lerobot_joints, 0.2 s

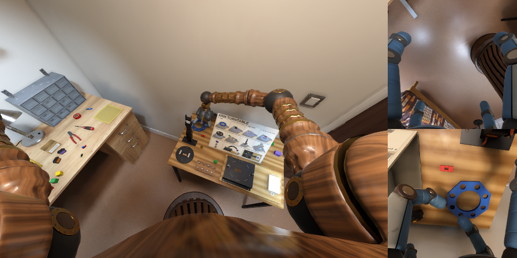R joints 32 72 -113 74 78 -64 28, 727 -176 105, -1 0 -100, 93 37 -1, 38, tips 0 -29 163, 143 0 160, 0 29 163, -143 0 160. L joints 41 89 94 130 -87 -89 -9, 0 674 421, 0 -1 -100, 95 -32 1, 195, tips 0 110 179, 110 0 179, 0 -110 179, -110 0 179. Torso joints 516. Base. Camera 107 -7 988, 54 -7 -84, -13 -99 0
{"right_j1.pos": 31.6, "right_j2.pos": 72.2, "right_j3.pos": -113.3, "right_j4.pos": 74.5, "right_j5.pos": 78.1, "right_j6.pos": -64.0, "right_j7.pos": 27.5, "right_grip.pos": 19, "right_thumb_x.pos": 0.0, "right_thumb_y.pos": -28.8, "right_thumb_z.pos": 163.0, "right_index_x.pos": 143.4, "right_index_y.pos": 0.0, "right_index_z.pos": 159.9, "right_middle_x.pos": 0.0, "right_middle_y.pos": 28.7, "right_middle_z.pos": 162.7, "right_ring_x.pos": -143.4, "right_ring_y.pos": 0.0, "right_ring_z.pos": 159.9, "left_j1.pos": 40.5, "left_j2.pos": 88.5, "left_j3.pos": 93.6, "left_j4.pos": 129.6, "left_j5.pos": -86.8, "left_j6.pos": -88.7, "left_j7.pos": -9.0, "left_grip.pos": 100, "left_thumb_x.pos": 0.0, "left_thumb_y.pos": 109.8, "left_thumb_z.pos": 178.8, "left_index_x.pos": 109.9, "left_index_y.pos": 0.0, "left_index_z.pos": 178.8, "left_middle_x.pos": 0.0, "left_middle_y.pos": -109.8, "left_middle_z.pos": 178.8, "left_ring_x.pos": -109.8, "left_ring_y.pos": 0.0, "left_ring_z.pos": 178.8, "t1.pos": 516.3, "forward.pos": 0.0, "left.pos": 0.0, "turn_left.pos": 0.0}

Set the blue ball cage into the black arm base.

{"right_j1.pos": 29.3, "right_j2.pos": 68.6, "right_j3.pos": -114.4, "right_j4.pos": 69.0, "right_j5.pos": 76.1, "right_j6.pos": -60.6, "right_j7.pos": 22.9, "right_grip.pos": 19, "right_thumb_x.pos": 0.0, "right_thumb_y.pos": -29.2, "right_thumb_z.pos": 163.0, "right_index_x.pos": 147.3, "right_index_y.pos": 0.0, "right_index_z.pos": 156.0, "right_middle_x.pos": 0.0, "right_middle_y.pos": 29.3, "right_middle_z.pos": 163.1, "right_ring_x.pos": -147.3, "right_ring_y.pos": 0.0, "right_ring_z.pos": 156.0, "left_j1.pos": 40.5, "left_j2.pos": 88.5, "left_j3.pos": 93.6, "left_j4.pos": 129.6, "left_j5.pos": -86.8, "left_j6.pos": -88.7, "left_j7.pos": -9.0, "left_grip.pos": 100, "left_thumb_x.pos": 0.0, "left_thumb_y.pos": 109.8, "left_thumb_z.pos": 178.8, "left_index_x.pos": 109.9, "left_index_y.pos": 0.0, "left_index_z.pos": 178.8, "left_middle_x.pos": 0.0, "left_middle_y.pos": -109.9, "left_middle_z.pos": 178.8, "left_ring_x.pos": -109.9, "left_ring_y.pos": 0.0, "left_ring_z.pos": 178.8, "t1.pos": 516.6, "forward.pos": 0.0, "left.pos": -0.1, "turn_left.pos": 0.0}
